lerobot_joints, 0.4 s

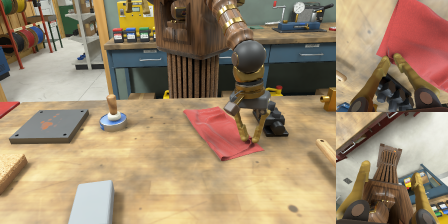R joints 131 10 76 100 128 79 -99, 364 20 296, 0 0 -100, 0 -100 0, 100. L joints 104 19 -43 64 42 -49 -41, 463 603 22, -4 13 -99, 30 -95 -13, 11. Torso joints 475. Camera 967 849 382, -59 -66 -47, -73 68 -4
{"right_j1.pos": 130.7, "right_j2.pos": 10.2, "right_j3.pos": 75.7, "right_j4.pos": 99.8, "right_j5.pos": 128.1, "right_j6.pos": 79.4, "right_j7.pos": -99.2, "right_grip.pos": 100, "left_j1.pos": 103.9, "left_j2.pos": 18.7, "left_j3.pos": -43.0, "left_j4.pos": 63.6, "left_j5.pos": 42.1, "left_j6.pos": -48.8, "left_j7.pos": -41.3, "left_grip.pos": 11, "t1.pos": 475.2}

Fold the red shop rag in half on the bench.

{"right_j1.pos": 130.7, "right_j2.pos": 10.2, "right_j3.pos": 75.7, "right_j4.pos": 99.8, "right_j5.pos": 128.1, "right_j6.pos": 79.4, "right_j7.pos": -99.2, "right_grip.pos": 100, "left_j1.pos": 103.2, "left_j2.pos": 19.8, "left_j3.pos": -43.1, "left_j4.pos": 62.1, "left_j5.pos": 41.8, "left_j6.pos": -49.4, "left_j7.pos": -41.3, "left_grip.pos": 10, "t1.pos": 475.2}
